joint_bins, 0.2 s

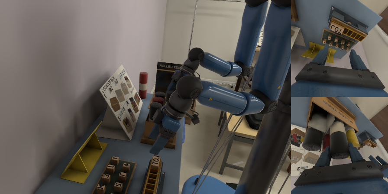R joints -38 -9 121 6 -80 -10, 382 50 226, 35 40 -85, -76 65 0, 56. L joints 35 -12 122 6 -88 -16, 386 399 205, 37 12 -92, -31 95 0, 68. Torso joints 832. Camera 291 915 626, 23 -87 -44, -96 -28 6

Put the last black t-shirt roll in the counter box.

128 125 116 128 143 126 125 128 128 128 128 128 128 185 128
